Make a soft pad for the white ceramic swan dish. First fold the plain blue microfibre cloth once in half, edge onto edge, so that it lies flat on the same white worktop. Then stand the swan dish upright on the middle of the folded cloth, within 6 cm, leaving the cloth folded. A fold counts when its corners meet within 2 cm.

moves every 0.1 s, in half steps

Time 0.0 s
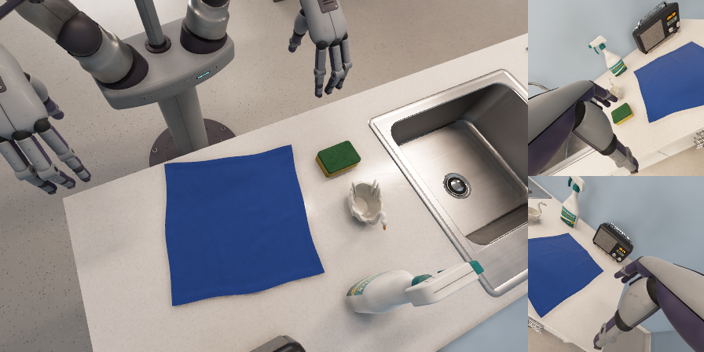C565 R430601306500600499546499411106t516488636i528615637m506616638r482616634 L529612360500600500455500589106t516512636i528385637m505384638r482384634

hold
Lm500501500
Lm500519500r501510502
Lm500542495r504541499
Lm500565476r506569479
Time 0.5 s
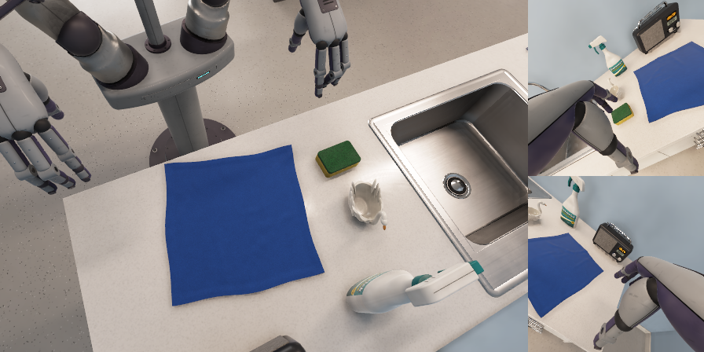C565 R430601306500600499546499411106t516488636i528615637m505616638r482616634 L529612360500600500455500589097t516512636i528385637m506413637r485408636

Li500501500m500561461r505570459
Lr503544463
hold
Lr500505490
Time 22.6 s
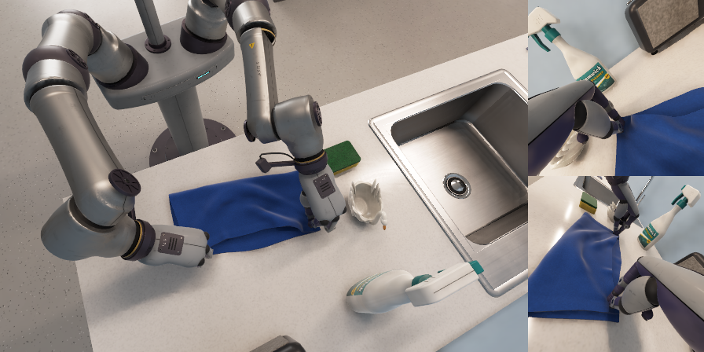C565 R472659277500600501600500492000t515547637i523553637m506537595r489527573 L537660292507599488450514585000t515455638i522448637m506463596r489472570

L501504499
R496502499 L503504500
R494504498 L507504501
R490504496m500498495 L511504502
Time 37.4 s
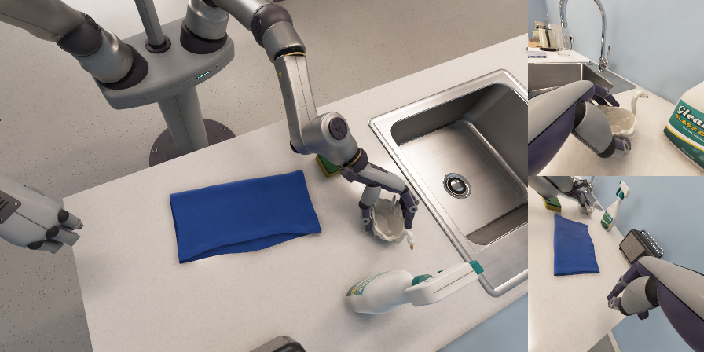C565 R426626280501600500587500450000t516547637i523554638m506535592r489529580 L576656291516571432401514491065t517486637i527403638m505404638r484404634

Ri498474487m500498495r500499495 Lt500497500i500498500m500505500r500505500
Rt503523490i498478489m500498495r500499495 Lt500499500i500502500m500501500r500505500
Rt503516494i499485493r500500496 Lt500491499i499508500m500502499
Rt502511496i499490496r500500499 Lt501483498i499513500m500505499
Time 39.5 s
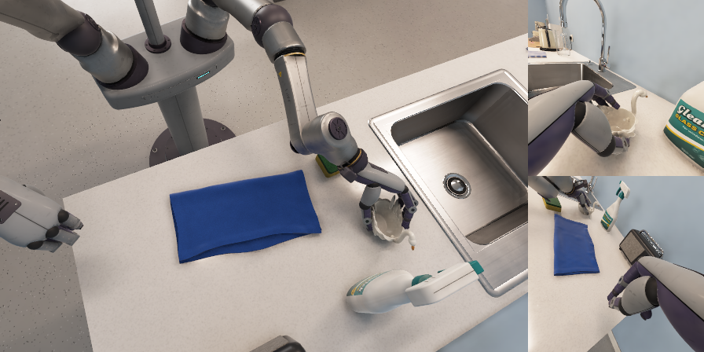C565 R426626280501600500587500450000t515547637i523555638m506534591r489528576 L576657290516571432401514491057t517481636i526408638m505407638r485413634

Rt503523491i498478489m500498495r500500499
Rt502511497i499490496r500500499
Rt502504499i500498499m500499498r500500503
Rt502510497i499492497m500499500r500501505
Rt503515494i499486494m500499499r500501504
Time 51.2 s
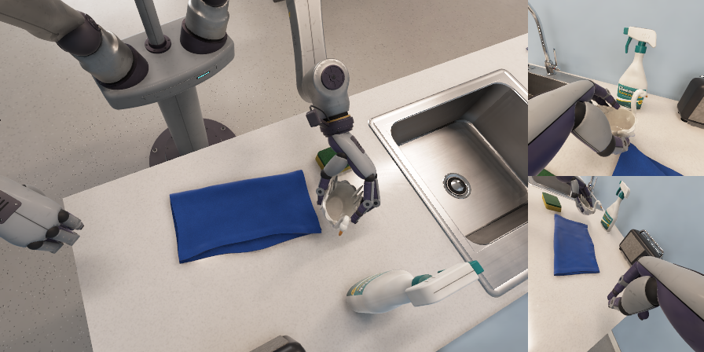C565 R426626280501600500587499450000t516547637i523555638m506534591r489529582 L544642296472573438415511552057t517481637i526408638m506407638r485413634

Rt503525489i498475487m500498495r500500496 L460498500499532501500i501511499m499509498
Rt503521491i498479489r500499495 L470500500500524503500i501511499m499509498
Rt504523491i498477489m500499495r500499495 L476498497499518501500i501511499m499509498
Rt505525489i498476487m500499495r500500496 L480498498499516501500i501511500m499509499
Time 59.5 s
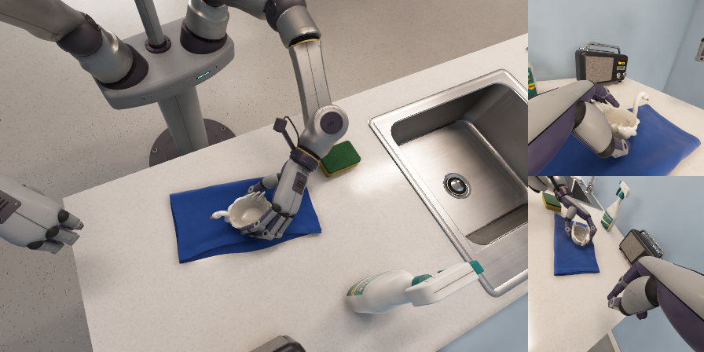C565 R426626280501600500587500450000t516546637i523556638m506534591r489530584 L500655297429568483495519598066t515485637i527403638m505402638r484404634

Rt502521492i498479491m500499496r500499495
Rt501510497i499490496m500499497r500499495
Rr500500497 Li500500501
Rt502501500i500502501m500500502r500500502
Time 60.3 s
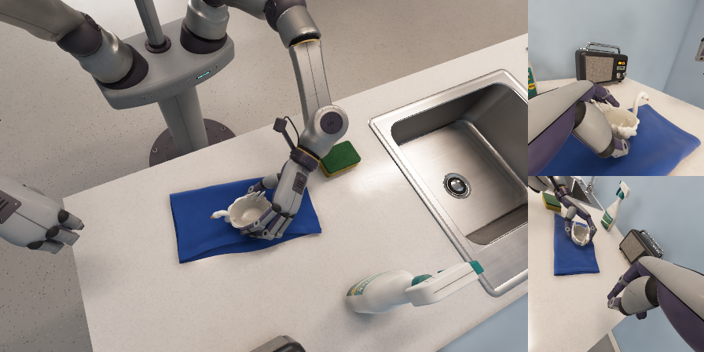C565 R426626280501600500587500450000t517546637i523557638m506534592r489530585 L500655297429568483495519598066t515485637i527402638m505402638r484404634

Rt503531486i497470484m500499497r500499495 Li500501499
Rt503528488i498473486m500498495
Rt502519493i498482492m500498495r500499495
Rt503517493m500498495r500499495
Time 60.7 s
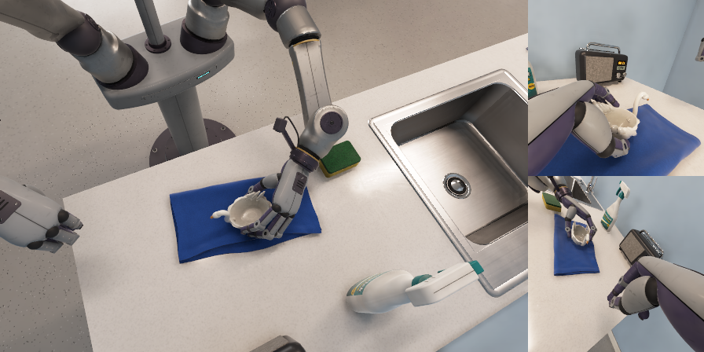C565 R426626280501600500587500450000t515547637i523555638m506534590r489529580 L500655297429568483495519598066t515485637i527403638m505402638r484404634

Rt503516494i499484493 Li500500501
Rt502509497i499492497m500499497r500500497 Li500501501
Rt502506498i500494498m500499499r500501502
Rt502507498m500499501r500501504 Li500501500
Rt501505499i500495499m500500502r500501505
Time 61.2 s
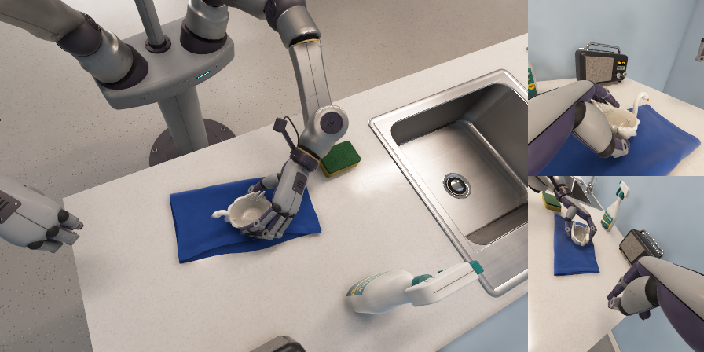C565 R426626280501600500587500450000t516546637i523555638m505534591r489529579 L500655297429568483495519598066t515485637i527403638m506402638r484404634

Rt501506498i500495498m500500503r500501505 Li500499499
Rt501504499i500497499m500501504r500501504 L503500500i500498499
Rt501505498m500501504r500501504 L504500501
Rt502519493i499482492m500500501r500500499 L504500501i500501500
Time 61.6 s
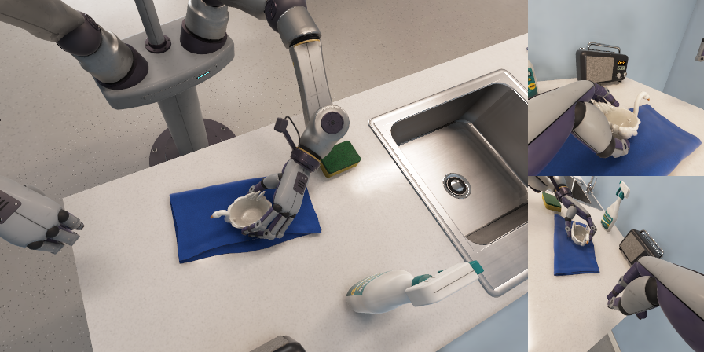C565 R426626280501600500587500450000t517546637i523556639m505534592r489530584 L500655297429568483495519598067t515485637i527401637m506402638r484404634

Rt501515495i499485494m500499498r500499496 L504500501
Rt502516494i499483493m500499497r500499495 L504502501
Rt502516494i499484493m500499496r500499495 L504502501
Rt501507498i499493498m500499498r500500498 Li500502501
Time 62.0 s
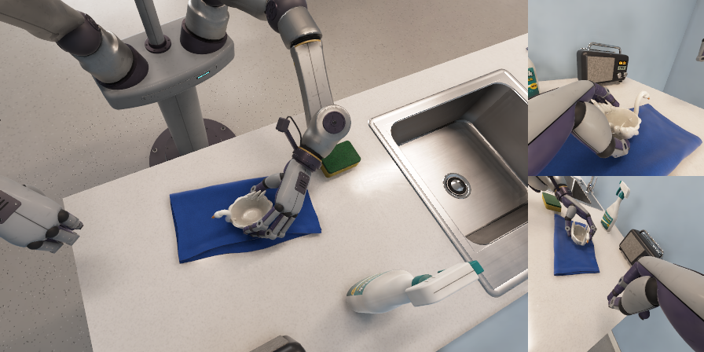C565 R426626280501600500587500450000t516547637i523555638m506534590r489529579 L501655297429568483495519598066t515485637i527402638m506402638r484404634

Rt501503499i500498499m500500501r500500502 Li500503501
Rt501506498i499495498m500500503r500501505 Li500504501
Rt501504499i500496499m500501504r500501505
Rt501509497i499492497
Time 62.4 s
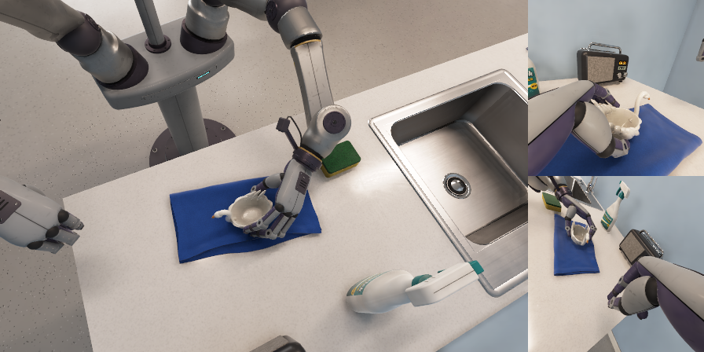C565 R426626280501600500587500450000t517546637i523556638m505535592r489530584 L501655297429568483495519598066t515485637i527404639m506402638r484404634

Rt502517494i499483493m500499500r500500499 Li500502500
Rt501510496i499490496m500499499r500499497 Lt501499500i500501499
Rt501512496i499488495m500499498 Lt502499501i500499499
Rt501509497i499491497 Lt503498500i500498499
Rt503523491i498477489m500499497r500500497
Rt502521491i498479490m500499495r500500496 Lt499499500
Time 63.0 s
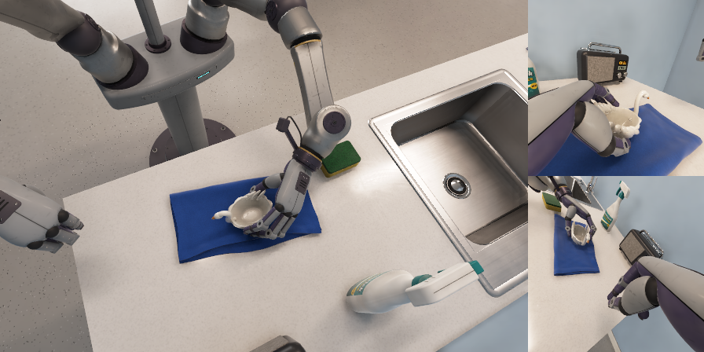C565 R426626280501600500587500450000t516547637i523555638m506534591r489529580 L501655297429568483495519598066t517484637i527401637m506402638r484404634

Rt501507498i499493498m500499497r500500497 Lt498501500i500501501
Rt502507498m500499500r500500501 Li500503501
Rt502511496i499489495m500499500
Rt501505498i500496498m500500501r500500503
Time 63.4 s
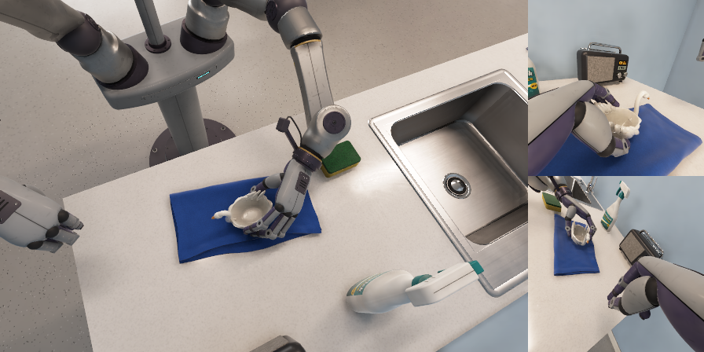C565 R426626280501600500587500450000t516546637i523555638m506534591r489529579 L501655297429568483495519598066t516484637i527402638m505402638r484404634

Rt501507498i499493498m500500502r500500504 Li500503500
Rt503526489i498474487m500499499r500500501 Li500503500
Rt504530486i498469484m500498495r500499495
Rt502514495i499487494r500499495
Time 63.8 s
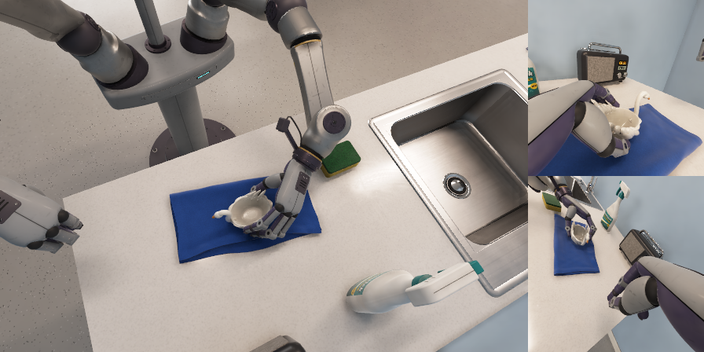C565 R426626280501600500587500450000t515547637i523554638m505534590r489529580 L501655297429568483495519598066t515485637i527403638m506402638r484404634

Rt502507498i499493498m500499496r500500497
Rt502506498i499495498m500499500r500501503 Li500501500
Rt503519493i498481492m500499499r500501502 Lt501499499i500501499
Rt501505498i499495498 Li500500499
Rt501505499i500497499m500500501r500500502
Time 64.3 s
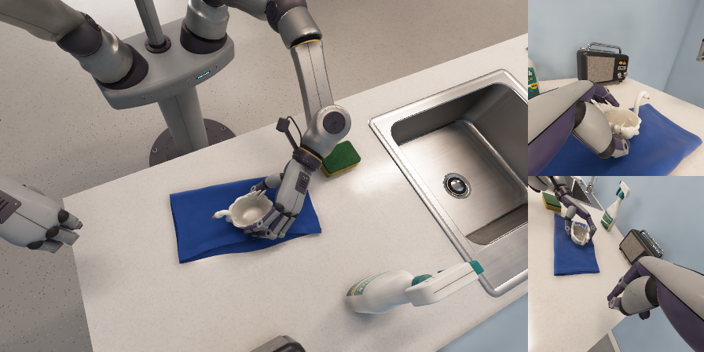C565 R426626280501600500587500450000t515546637i523554638m506534590r489529579 L501655297429568483495519598066t516485636i527403637m506402638r484404634

Rt501503499i500499500m500501504r500501505 Lt502499500
Rt501508498i499494498 Lt502498500i500502501
Rt501505499i500497499m500501504r500501504 Lt502497500i500504501
Rt501506498i500496498 Lt502497501
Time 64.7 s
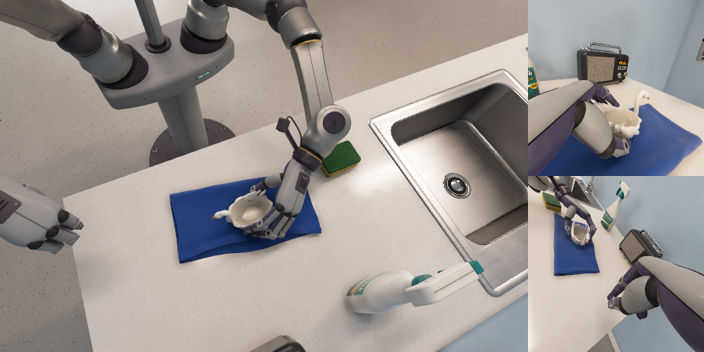C565 R426626280501600500587500450000t516545638i523556638m506534592r489530584 L501655297429568483495519598065t518484636i527403638m506402638r484404634

Rt501503499i500498499m500501504r500500502 Lt501497501i500504501
Rt501508497i499492497m500501504
Rt503524490i498475488m500499500r500499497 Li500503501
Rt503526489i498474487m500499495r500499495 Lt500499500
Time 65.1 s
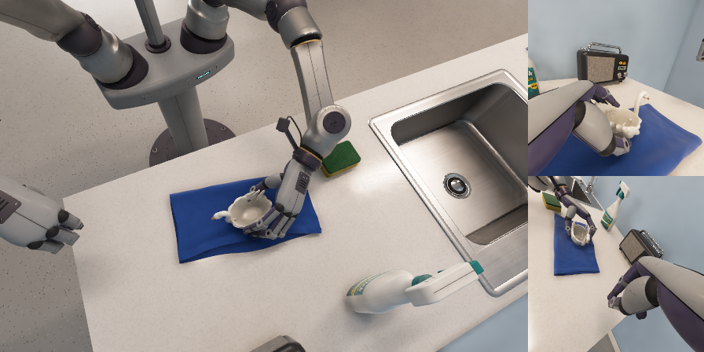C565 R426626280501600500587500450000t516547637i523555638m506534592r489529584 L501655297429568483495519598064t518484637i527403639m505402638r484404634

Rt503522491i498478489m500498495 Li500502500
Rt503519493i498482492m500498495r500499495 Lt500501499i500501499
Rt503518493m500498495r500499495
Ri498483492 Lt500501500i500500499
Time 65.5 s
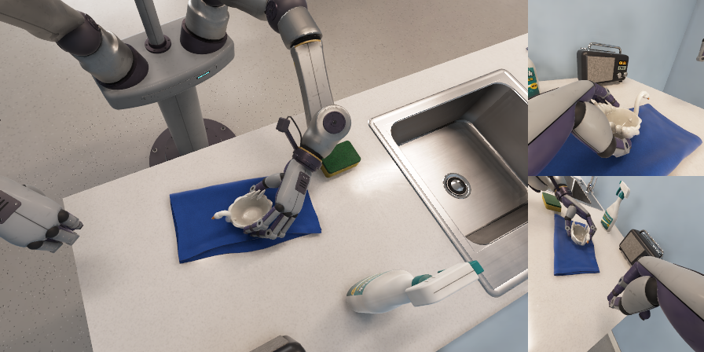C565 R426626280501600500587500450000t515547637i523554638m506534590r489528577 L501655297429568483495519598066t518485636i527403638m506402638r484404634

Rt502503499i500498499m500499498r500500499
Rt502502500m500500502r500501505
Rt503516494i499484493r500501504 Li500500501
Rt503523490i498477489m500499498r500500501 Li500502501
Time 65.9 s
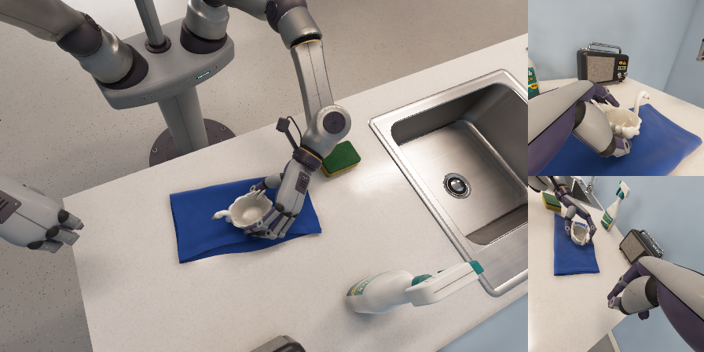C565 R426626280501600500587500450000t516547637i523555638m505534591r489529580 L501655297429568483495519598067t518485637i527402638m506402638r484404634

Rt502522491i498479490m500498495r500500496 Li500501501
Rt503519492i499481491
Rt503520492i498479490m500498495r500500496
Ri498480490 Li500500499
Ri498479490m500499495r500500498 Li500498499
Rt504519492i499481491 Li500497499
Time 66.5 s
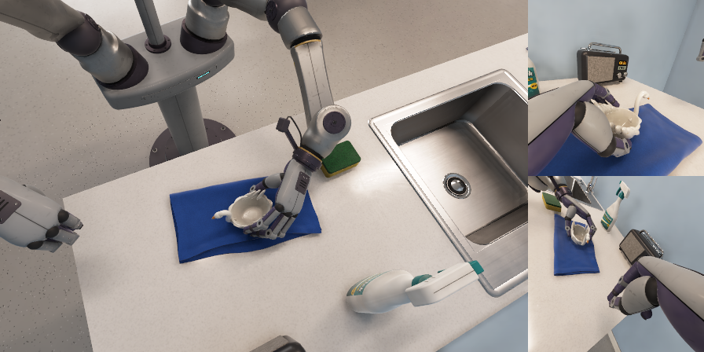C565 R426626280501600500587500450000t515548637i523555638m506534589r489529575 L501655297429568483495519598067t518485637i527402638m505402638r484404634

Li500499500
Rt504518493i499482492 Li500501500
Rt504520492i499480491
Rt504519492
Rt502510497i499490496m500498496r500500501
Rt502503499i500497499m500499500r500500505
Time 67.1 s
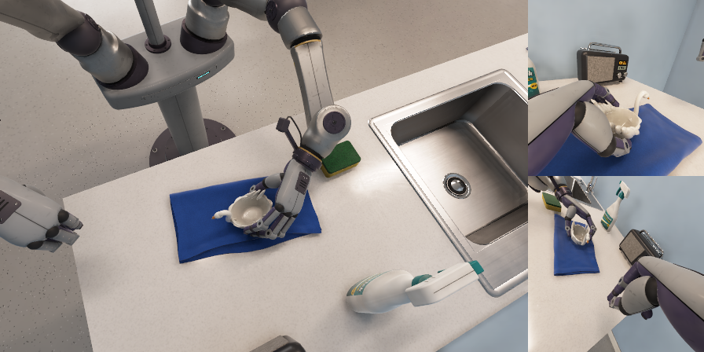C565 R426626280501600500587500450000t515547637i523554638m505534589r489529575 L501655297429568483495519598067t518485637i527402638m506402638r484404634

Rm500500503r500500507
Rt502506498i500494498m500500504r500501507
Rt501509497i499492497
Rt501510497i499490496m500500501r500500501
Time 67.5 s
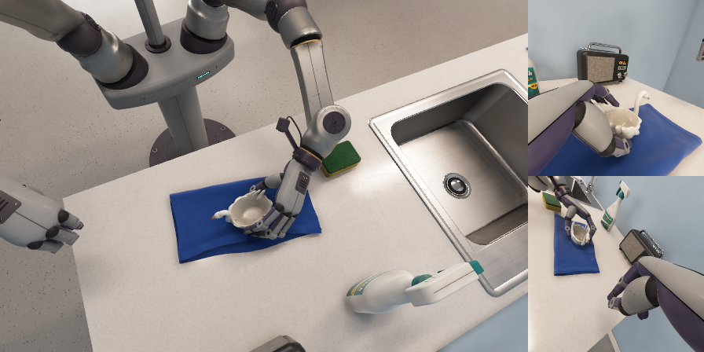C565 R426626280501600500587500450000t516546637i523555638m506534591r489529582 L501655297429568483495519598067t518485637i527402638m505402638r484404634

Rm500500499r500500499
Rt502516495i499485494r500499498
Rt503520492i499481491m500499497r500499496
Rt502514495i499487494m500499496r500499496
Rt501501500i500499500m500499500r500500501
Rt503516494i499484493
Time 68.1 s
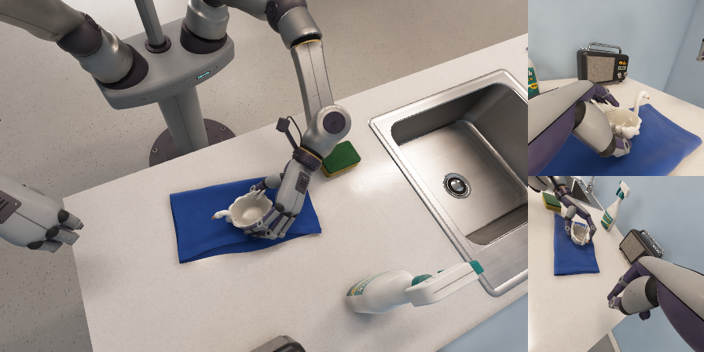C565 R426626280501600500587500450000t516546637i523556638m506534590r489528579 L501655297429568483495519598067t518485637i527402638m505402638r484404634

Rt503520492i498480491m500499499r500501500
Rt502512496i499489496m500499497r500500498
Rt502510496i499491496m500499498r500500498
Rt502504499i500496499m500499500r500500501
Rt501502499i500499499m500500503r500501504
Rt502506498i500495498m500501504r500501505
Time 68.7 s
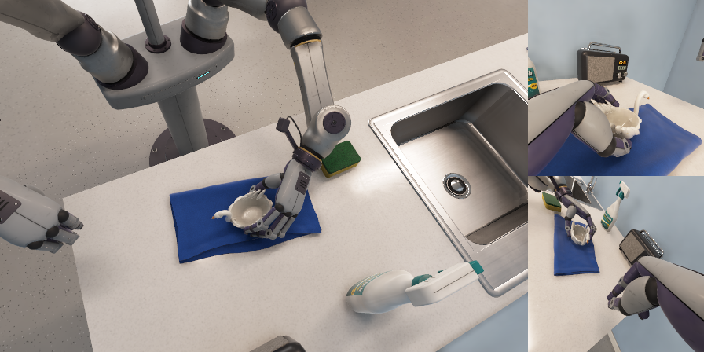C565 R426626280501600500587500450000t516545637i523556638m506534591r489529581 L501655297429568483495519598067t518485637i527402638m506402638r484404634

Rt501507498m500501504r500501504
Rt502514495i499486494m500501502r500500501
Rt503525490i498475488m500499498r500499496
Ri498476488m500499495r500499495
Rt503523490i498478489m500498495r500499495
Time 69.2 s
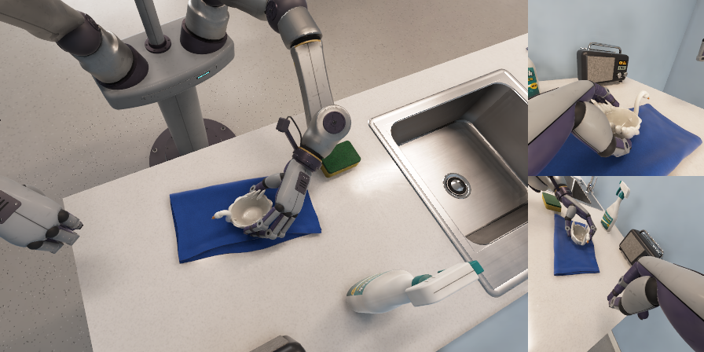C565 R426626280501600500587500450000t515547637i523554638m505534590r489529580 L501655297429568483495519598067t518485637i527402638m506402638r484404634

Rt502510497i499491496r500500496
Rt503513496i499488495m500499497r500500498
Rt504517493i499483492m500499497
Rt503519493m500499496r500500499
Rt506517494i499492497m500499498
Rt526524490i502522504m500503515r500501508
Rt543536479i506561499m500550550r499520541
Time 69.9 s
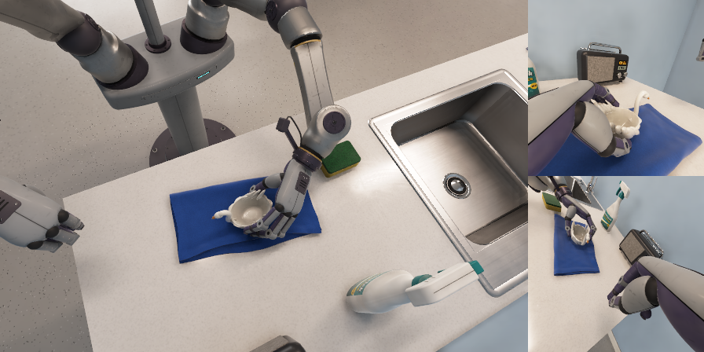C565 R426626280501600500587500450000t518551636i523560640m505535591r489529578 L501655297429568483495519598067t518485637i527402638m505402638r484404634

Rt549545465i509590476m500601545r494579558
Rt528543458i508576468m500628504r490622526
Rt505536462r490607495
Rt497522476i502515486r494558477
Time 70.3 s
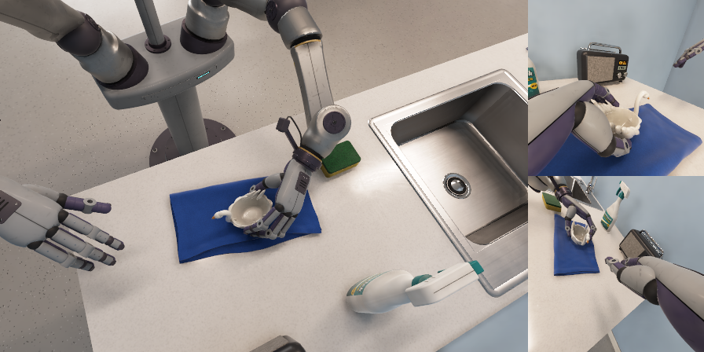C565 R426626280501600500587499450035t568604592i533651614m505657623r480638625 L501655297429568483495519598067t518485637i527402638m506402638r484404634

Ri500503496m500509491
Rt499496505i499495505m500477518r501493506
Rt494487515i498485513m500415527r505447523
Rt485480520i497477518m500374491r510393502
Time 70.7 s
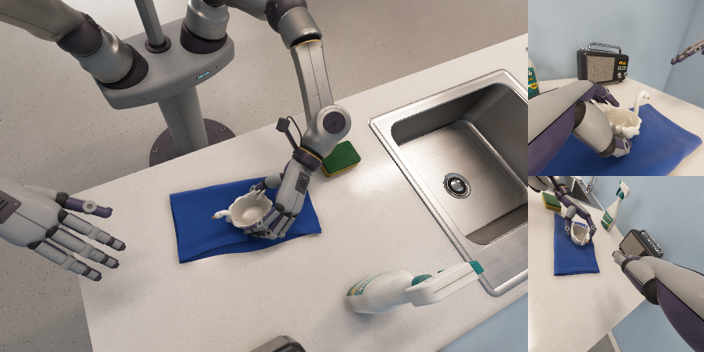C565 R426626280501600500587499450020t562609589i532649616m505640634r480640624 L501655297429568483495519598067t518485637i527402638m506402638r484404634

Rt474479515i497476516m500389457r510386461
Rt478486508i498483510m500438444r506424448
Rt488490504r502473459
Rt497497500m500496485r500494482
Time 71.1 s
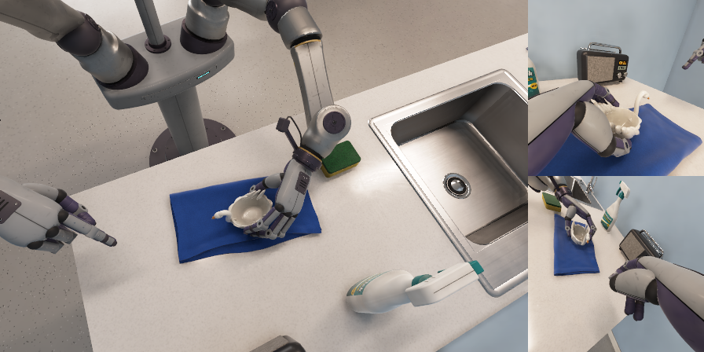C565 R426626280501600500587500450000t537588604i530625632m506529589r489527587 L501655297429568483495519598067t518485637i527402638m506402638r484404634

Rt500497500r500497490
R511502499497498497500
R530508500493496493500
R554514502489492488500t499500500r500500499
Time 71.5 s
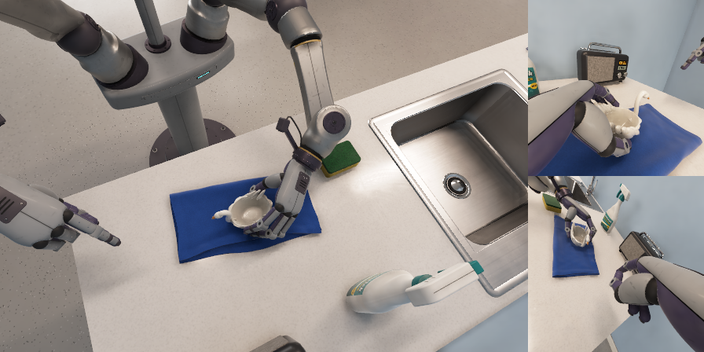C565 R429627280503600498587496452000t537586604i529625632m505528583r489524577 L501655297429568483495519598067t518485637i527402638m505402638r484404634

R577518504483490483500
R591522506478492480500
R594526508473494479500
R593530516470498479500
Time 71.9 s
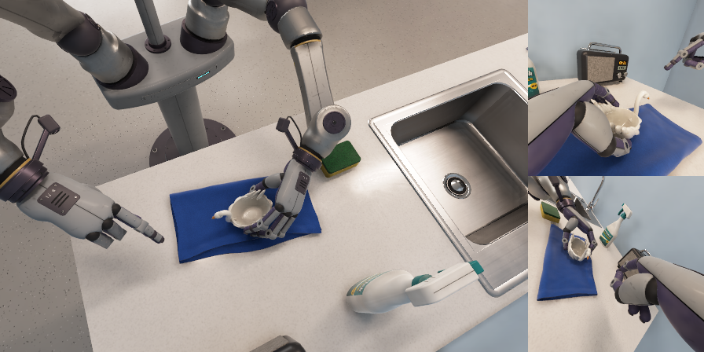C565 R448631280517597483589478459000t536586604i529625632m506528583r489524577 L501655297429569483495519598067t518485637i527402638m505402638r484404634

R589536520469504481500
R569542524468510488500
R544546528470516495500
R520546531472520502500
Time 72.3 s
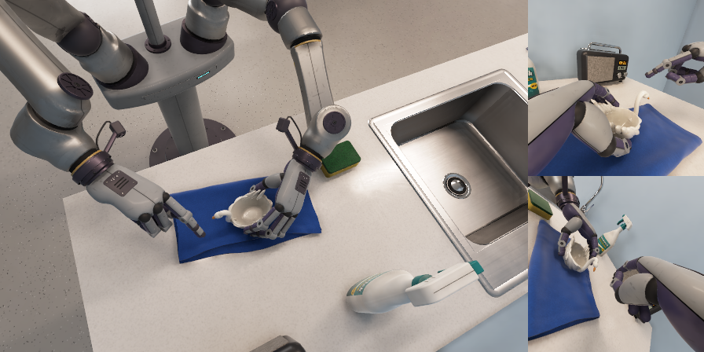C565 R463640284523589461583461461000t536586604i529624632m506528583r489524577 L501655297429568483495519598067t518485637i527402638m505402638r484404634

R499550534475524510500
R478548534478526518500
R460548536480524522500
R461542535483520522500
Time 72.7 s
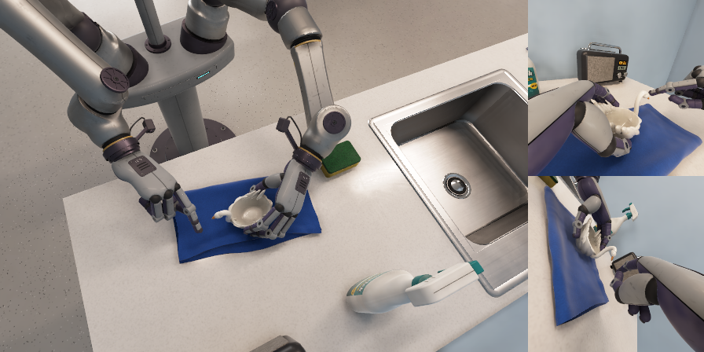C565 R458650291505582443580462453000t536586604i529624632m506528583r489524577 L501655297429568483495519598067t518485637i527402638m506402638r484404634

R490532526488516519500
R522526520495512514500
R550520512
R560512505499500501500
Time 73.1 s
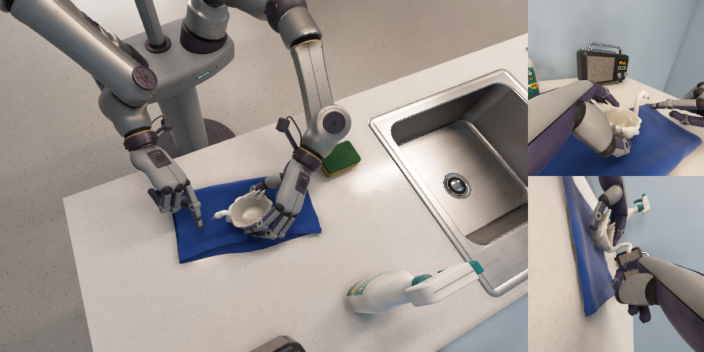C565 R461656295492579439579467448000t536586604i529624632m505528583r489524577 L501655297429569483495519598067t518485637i527402638m506402638r484404634

R548508503
R530504502
R514502499500500500500
R506500500
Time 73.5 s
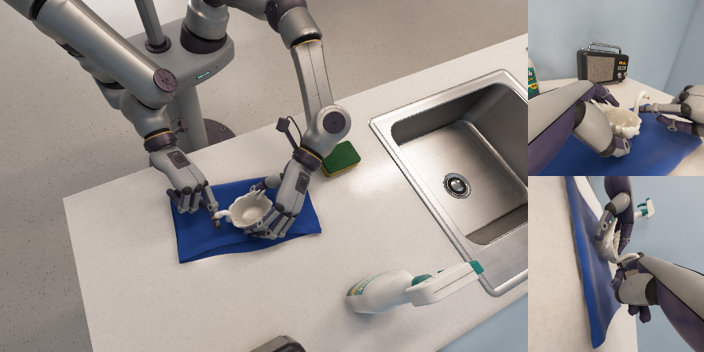C565 R468657296492578438579467448000t536586604i529624632m506528583r489524577 L501655297429569483495519598067t518485637i527402638m506402638r484404634

hold
hold
R500500500 Lt499510500r500498500
R504500501 Lt499516500i500495501m500494500r499492500
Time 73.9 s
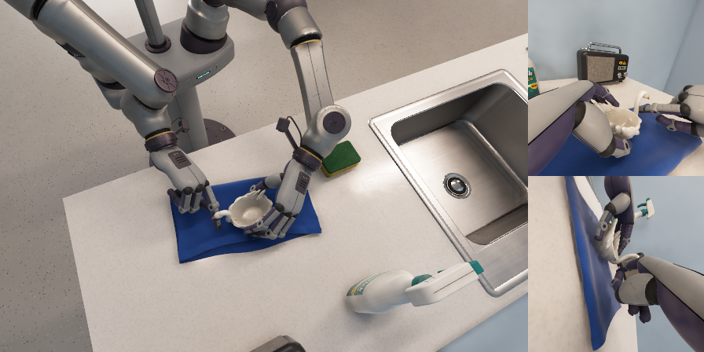C565 R469657296492578438579467448000t536586604i529624632m506528583r489524577 L501655297429568483495519598071t517489637i527402638m505402638r484403634

Lt499520500i501491501m500489500r499488500
R504500501 Lm500489500r499489500
R503500500 Li501493500
hold
